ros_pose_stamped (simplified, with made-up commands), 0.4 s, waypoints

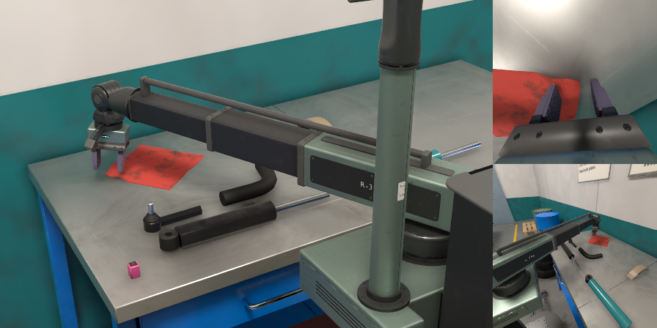R 816 374 933, 1 11 -99, 54 84 10, 50. Base. Camera -862 843 1807, 79 -41 -46, -47 -88 -3
pose: {position: {x: 0.8155, y: 0.3743, z: 0.9333}, orientation: {x: -0.282, y: -0.958, z: -0.054, w: 0.009}}
gripper: {position: 0.0503}
base: {forward: 0.0000, left: 0.0000, turn_left: 0.000}

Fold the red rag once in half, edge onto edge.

pose: {position: {x: 0.8160, y: 0.3793, z: 0.9323}, orientation: {x: -0.060, y: -0.998, z: 0.002, w: 0.002}}
